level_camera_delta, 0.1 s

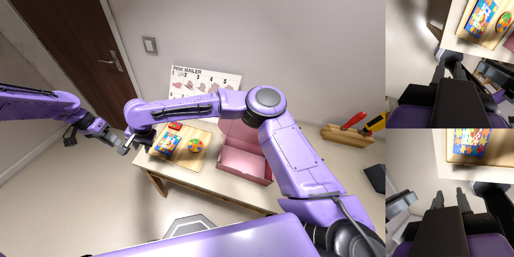R -209 459 282, -27 96 5, 95 27 -15, 34. L -330 456 303, 37 93 -5, 92 -37 -15, 25. Base. Camera 619, 0 77 64, 100 0 0

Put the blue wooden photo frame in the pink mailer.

R500500500500500500500 L499500499500500500500 B500500448
